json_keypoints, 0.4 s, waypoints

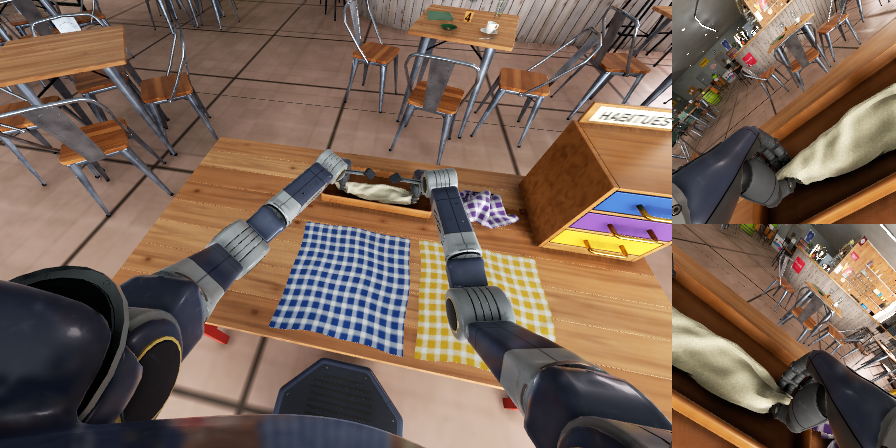R 711 -128 34, 11 0 -99, 99 0 11, 17, tips 15 31 124, 21 64 125, 4 63 125, -13 61 121, -28 63 109. L 717 111 33, 11 0 -99, -99 0 -11, 13, tips 15 -33 124, 22 -60 125, 4 -61 125, -13 -58 122, -28 -61 109. Base. Head 12 54. Camera 107 14 660, 57 12 -82, 20 -98 0
{"right": {"points": [698.3, -128.2, 153.6, 692.9, -127.9, 32.3, 730.1, -127.9, 36.4], "thumb": [14.7, 31.0, 124.4], "index": [20.6, 64.0, 125.4], "middle": [4.4, 62.8, 124.9], "ring": [-12.6, 61.2, 121.3], "little": [-28.1, 63.3, 109.3]}, "left": {"points": [703.5, 111.3, 152.3, 700.5, 111.3, 31.3, 732.9, 111.3, 34.8], "thumb": [14.7, -33.2, 124.2], "index": [21.7, -60.3, 124.8], "middle": [4.3, -61.1, 125.1], "ring": [-12.6, -58.3, 121.8], "little": [-27.7, -61.0, 109.3]}, "base": [0.0, 0.0, 0.000], "head": [0.201, 0.949]}

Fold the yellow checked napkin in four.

{"right": {"points": [699.2, -130.0, 159.7, 685.1, -129.8, 37.6, 738.7, -129.9, 43.2], "thumb": [14.9, 19.8, 124.5], "index": [21.1, 73.4, 125.4], "middle": [4.2, 73.6, 125.2], "ring": [-12.6, 74.0, 121.3], "little": [-27.7, 75.6, 109.6]}, "left": {"points": [704.2, 114.2, 159.4, 691.0, 114.2, 37.4, 742.7, 114.1, 42.9], "thumb": [14.9, -21.1, 124.3], "index": [21.2, -72.5, 125.3], "middle": [4.2, -72.5, 125.3], "ring": [-12.6, -72.2, 121.7], "little": [-27.9, -74.8, 109.4]}, "base": [-0.1, 0.1, 0.000], "head": [0.199, 0.949]}
